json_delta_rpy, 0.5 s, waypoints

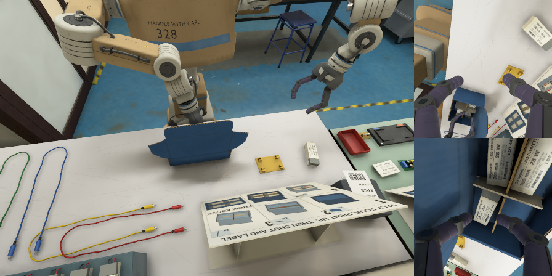R 427 27 83, 28 29 -91, -94 -11 -32, 35, tips 0 -24 145, 0 27 146. L 393 379 186, 0 -27 -96, 93 36 -10, 57, tips 0 37 146, 0 -37 147. Base. Camera 798 -34 659, -55 10 -83, 16 99 1

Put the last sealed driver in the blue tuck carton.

{"right": {"position": {"x": -32.4, "y": -111.3, "z": 43.3}, "rotation": {"roll": 0.9, "pitch": 6.7, "yaw": -6.4}, "grip": 0.30, "thumb": {"thumb_x": 0.0, "thumb_y": -3.5, "thumb_z": 0.8}, "index": {"index_x": 0.0, "index_y": 0.3, "index_z": 0.1}}, "left": {"position": {"x": 99.5, "y": 36.0, "z": -73.1}, "rotation": {"roll": 2.6, "pitch": -3.1, "yaw": 34.3}, "grip": 0.46, "thumb": {"thumb_x": 0.0, "thumb_y": 0.1, "thumb_z": 0.0}, "index": {"index_x": 0.0, "index_y": -0.7, "index_z": -0.2}}, "base": {"forward": -0.3, "left": 0.2, "turn_left": 0.0}}
